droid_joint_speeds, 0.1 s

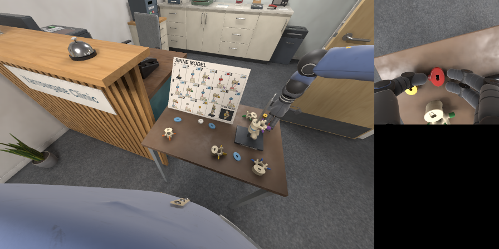R joints 111 35 -121 107 -67 10 -7, 744 -194 6, 0 0 -100, -98 22 0, 40, tips 0 -32 158, 15 31 160, -15 30 160. Torso joints 525. Base. Camera 125 28 575, 57 27 -78, 43 -90 -1

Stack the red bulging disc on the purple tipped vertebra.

[0.00, 0.00, 0.00, 0.00, 0.00, 0.00, 0.00, 0.74, 0.000, 0.000, 0.000, 0.000, 0.000, 0.000, 0.000, 0.000, 0.000, 0.000, 0.000, 0.000, 0.00]
